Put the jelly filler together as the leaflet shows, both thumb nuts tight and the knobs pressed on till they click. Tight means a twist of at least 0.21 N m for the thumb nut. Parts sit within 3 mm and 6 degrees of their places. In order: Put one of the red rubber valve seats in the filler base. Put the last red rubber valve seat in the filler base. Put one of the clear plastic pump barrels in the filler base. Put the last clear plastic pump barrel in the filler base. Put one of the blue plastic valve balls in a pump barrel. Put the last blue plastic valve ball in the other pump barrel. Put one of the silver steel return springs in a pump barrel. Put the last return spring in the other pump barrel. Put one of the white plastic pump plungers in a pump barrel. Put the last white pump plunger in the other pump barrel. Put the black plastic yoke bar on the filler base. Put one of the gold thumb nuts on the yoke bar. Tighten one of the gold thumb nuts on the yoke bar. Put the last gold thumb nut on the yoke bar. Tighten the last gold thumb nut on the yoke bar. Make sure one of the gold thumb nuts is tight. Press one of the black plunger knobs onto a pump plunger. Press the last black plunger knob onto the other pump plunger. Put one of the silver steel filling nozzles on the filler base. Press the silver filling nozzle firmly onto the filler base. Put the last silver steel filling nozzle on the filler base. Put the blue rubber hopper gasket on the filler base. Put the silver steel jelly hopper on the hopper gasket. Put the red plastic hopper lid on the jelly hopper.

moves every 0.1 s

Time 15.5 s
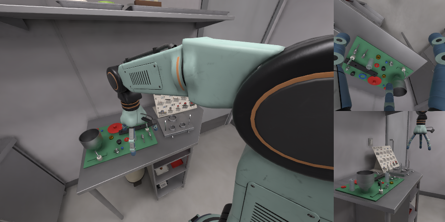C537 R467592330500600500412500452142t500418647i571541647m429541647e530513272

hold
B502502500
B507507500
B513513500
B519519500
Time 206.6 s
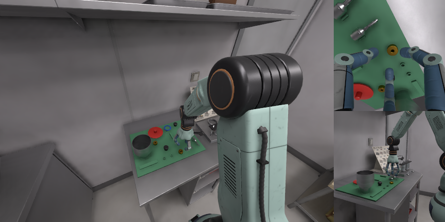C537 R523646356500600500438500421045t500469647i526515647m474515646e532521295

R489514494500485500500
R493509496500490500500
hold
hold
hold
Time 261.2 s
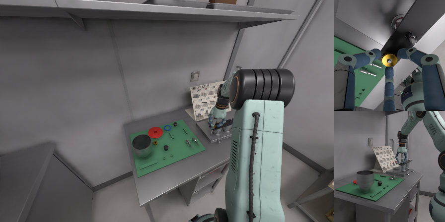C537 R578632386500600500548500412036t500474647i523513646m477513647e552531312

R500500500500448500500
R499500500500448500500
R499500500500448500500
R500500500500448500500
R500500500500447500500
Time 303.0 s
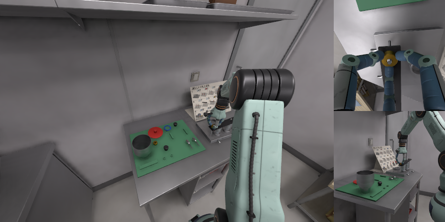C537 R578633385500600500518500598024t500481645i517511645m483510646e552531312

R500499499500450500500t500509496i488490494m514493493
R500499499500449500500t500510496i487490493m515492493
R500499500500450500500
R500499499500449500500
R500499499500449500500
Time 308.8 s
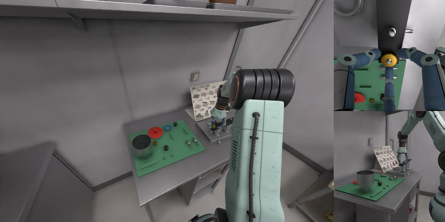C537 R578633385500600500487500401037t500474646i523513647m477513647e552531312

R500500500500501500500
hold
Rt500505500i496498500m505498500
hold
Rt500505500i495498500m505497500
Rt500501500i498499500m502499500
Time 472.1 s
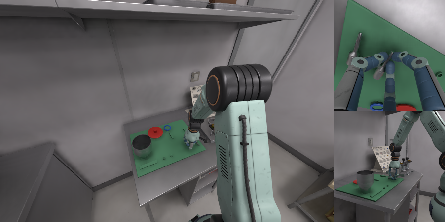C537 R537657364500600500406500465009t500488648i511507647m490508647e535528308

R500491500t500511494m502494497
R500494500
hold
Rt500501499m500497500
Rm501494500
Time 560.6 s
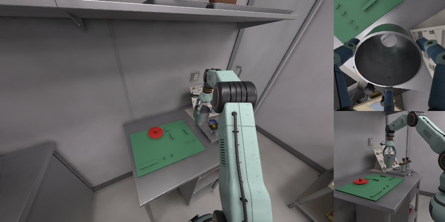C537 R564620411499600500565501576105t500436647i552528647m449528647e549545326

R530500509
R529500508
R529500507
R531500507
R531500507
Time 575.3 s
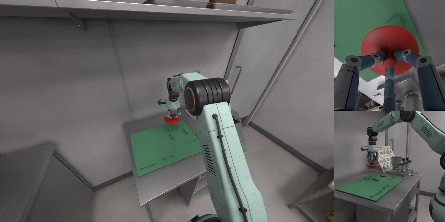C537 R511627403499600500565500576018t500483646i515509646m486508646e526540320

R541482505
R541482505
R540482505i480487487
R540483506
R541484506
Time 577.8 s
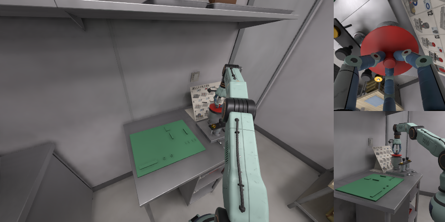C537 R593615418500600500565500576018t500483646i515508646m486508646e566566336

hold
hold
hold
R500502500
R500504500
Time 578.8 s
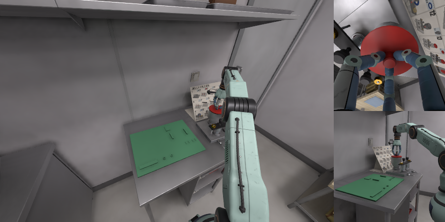C537 R593618418500600500565500576018t500483646i515508646m486508646e566565336

R500504500
hold
hold
hold
R500502500
R501503500
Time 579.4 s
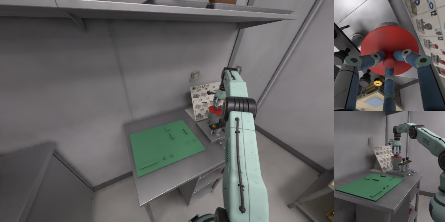C537 R593619418500600500565500576018t500483646i515508646m486508646e566565336

R501503500
R500503500
R500503500
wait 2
R500501500t500508496i489493494m510494495
R500500500t500501500i499500500m501500500
Rt500498500i502501500m498501500
Rt500496500i503502500m496502500
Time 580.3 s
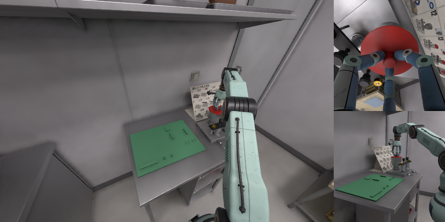C537 R593619418500600500565500576022t500481646i517510646m484509646e566564336

Rt500489500i509505500m490505500
Rt500476500i521512500m479512500
Ri519511500
Rt500486500i513508500
hold
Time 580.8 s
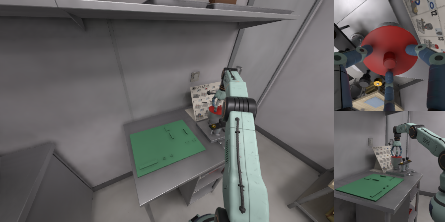C537 R593620418500600500565500576068t500458646i537521646m464521646e566564336

R500498500i501501500
R500494499
R500490498
R499487498
R499488498
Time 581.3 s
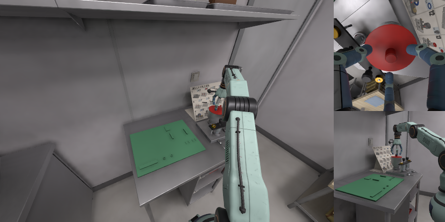C537 R593615418500600500565500576070t500457646i537521646m463521646e566564336

R499490496
R498491494
R497491493
R498492494
R499495497
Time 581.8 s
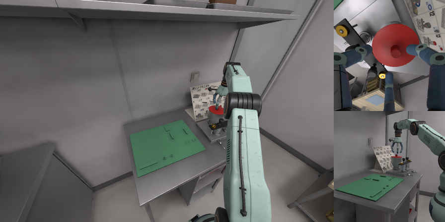C537 R592610415500600500565500576070t500457646i537521646m463521646e565558333

hold
hold
R488495488500496500500t500497500i502501500m498501500
R475491476500491500500t500485500i513507500m487507500
R469488469500489500500t500474500i523513500m477513500
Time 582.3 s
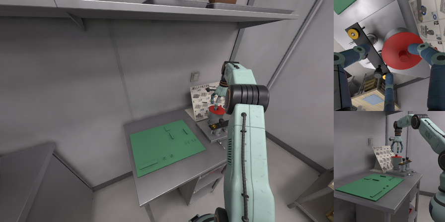C537 R585608408500600500559500581084t500449647i543525647m457525647e560548327

R469490470500489500500t500466500i531518500m469518500
R471491470499489500500t500476501m478513500
R472492469499488500500t500488500m486508499
R474495471499487500500t500494499
R478499473499486500500
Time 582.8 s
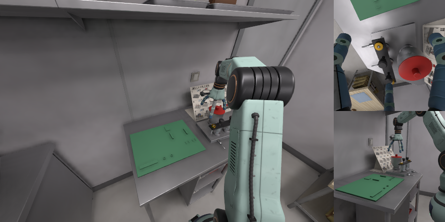C537 R570604392501600500538500592142t500419647i571541647m429541646e549530310

R481502473499485501500t500498499
R483502473500486501500
R482503473500486500500
R481503473499485500500
R481503473499485500500
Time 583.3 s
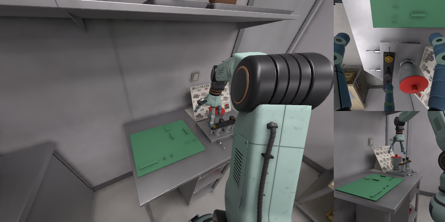C537 R560606377500600500511500599142t500418646i571541647m428541646e543521296

R482503473499486500500
R482502473499486500500
R481503472500485500500
R482503473500485501500
R482503473499486501500
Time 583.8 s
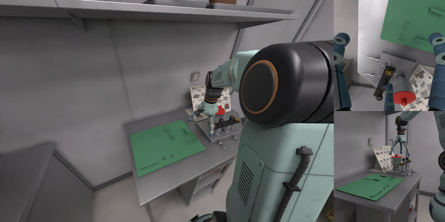C537 R549608362500600501483499599142t500418646i571541647m428541646e539515283

R482503474499486500500
R484503476499486500500
R490502484500491500500
hold
hold
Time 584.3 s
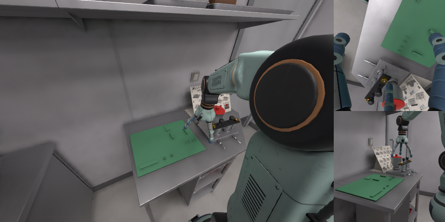C537 R544609354500600501468500595142t500418646i571541647m428541646e537513273

hold
hold
hold
hold
hold
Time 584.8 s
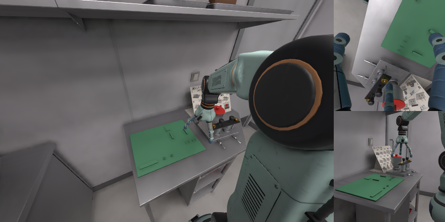C537 R544609354500600500468500595142t500418646i571541647m428541646e537513274

hold
hold
hold
hold
hold
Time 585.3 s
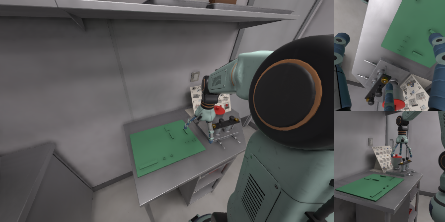C537 R544609354500600500468500595142t500418646i571541647m428541646e537513274

done
